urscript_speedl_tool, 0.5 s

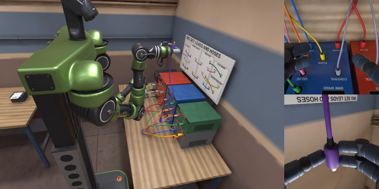R 192 249 852, 61 4 79, -79 0 61, 14, tips 0 -16 128, 12 16 130, -12 16 130. L 75 779 1140, 34 94 1, -4 0 100, 60, tips 0 39 138, 12 -38 139, -12 -38 139. Base. Camera 1061, 2 56 83, 100 -4 0

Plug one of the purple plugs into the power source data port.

speedl(in_tool([0.027, 0.139, 0.074, -0.22, 0.00, -0.01]), a=5) # right
rq_move(254) # right
set_thumb([0.000, 0.000, 0.000]) # right
set_index([0.000, 0.000, 0.000]) # right
set_middle([0.000, 0.000, 0.000]) # right
speedl(in_tool([0.000, 0.000, 0.000, 0.00, 0.00, 0.00]), a=5) # left
rq_move(133) # left
set_thumb([0.000, 0.000, 0.000]) # left
set_index([0.000, 0.000, 0.000]) # left
set_middle([0.000, 0.000, 0.000]) # left
set_base([0.000, 0.000, 0.000])
